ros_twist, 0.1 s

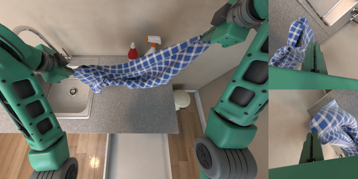R 554 -249 585, 46 -1 -89, -83 34 -44, 3. L 482 272 474, 33 0 -94, 81 51 28, 3. Base. Head 0 69. Camera 256 0 849, 36 0 -93, 0 -100 0

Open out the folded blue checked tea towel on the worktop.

right_twist: {linear: {x: 0.039, y: -0.007, z: 0.048}, angular: {x: -0.04, y: -0.10, z: 0.08}}
right_gripper: {position: 0.006}
left_twist: {linear: {x: 0.122, y: 0.067, z: 0.173}, angular: {x: 0.15, y: -0.25, z: -0.29}}
left_gripper: {position: 0.006}
cmd_vel: {linear: {x: 0.000, y: 0.000}, angular: {z: 0.00}}
head: {pan: 0.00, tilt: 0.00}
